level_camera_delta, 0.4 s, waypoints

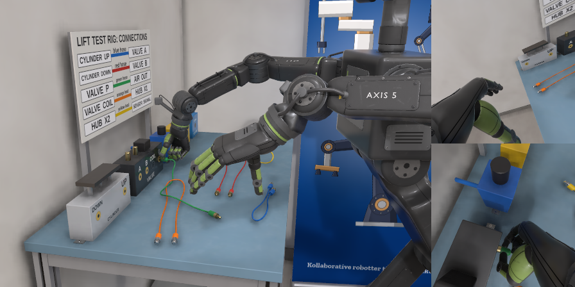R -180 446 1269, -48 77 -41, 25 57 78, 1, tips 16 36 105, 18 58 108, 6 45 63, -10 43 56, -22 42 51. L 21 282 675, -14 97 21, 99 14 -1, 96, tips 15 12 123, 21 -106 124, 4 -106 125, -13 -107 122, -28 -104 102. Base. Camera 487, 0 29 96, 100 0 0

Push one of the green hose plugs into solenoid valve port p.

R499501501500500500499t506519488i504482489m500500500r500500500l500500500 L498501501500500500500 B500500500
